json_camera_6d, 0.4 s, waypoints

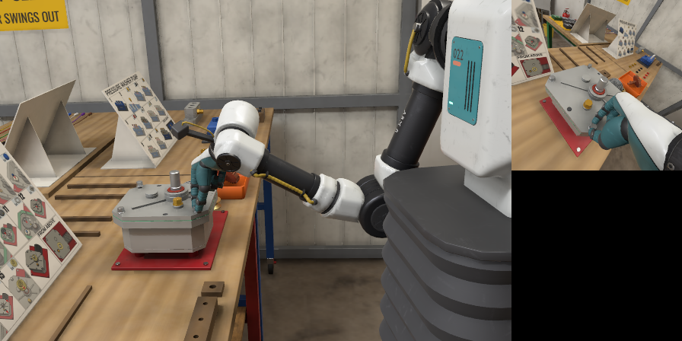R -121 70 1121, -20 95 23, -35 -29 89, 1, tips 15 36 124, 16 59 125, 7 45 63, -10 42 56, -22 42 51. Base. Camera 1442, -4 -94 -32
{"arm": {"position": [-0.121, 0.070, 1.121], "rotation": [-0.917, -0.094, -0.387, -0.347, -0.291, 0.892], "gripper": 0.001, "thumb": [0.015, 0.036, 0.124], "index": [0.016, 0.059, 0.125], "middle": [0.007, 0.045, 0.063], "ring": [-0.010, 0.042, 0.056], "little": [-0.022, 0.042, 0.051]}, "base": [0.000, 0.000, 0.000]}

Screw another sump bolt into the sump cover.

{"arm": {"position": [-0.121, 0.070, 1.120], "rotation": [-0.967, -0.228, -0.116, -0.036, -0.327, 0.944], "gripper": 0.000, "thumb": [0.016, 0.052, 0.119], "index": [0.018, 0.044, 0.119], "middle": [0.007, 0.045, 0.063], "ring": [-0.010, 0.043, 0.055], "little": [-0.021, 0.041, 0.051]}, "base": [0.000, 0.001, 0.000]}
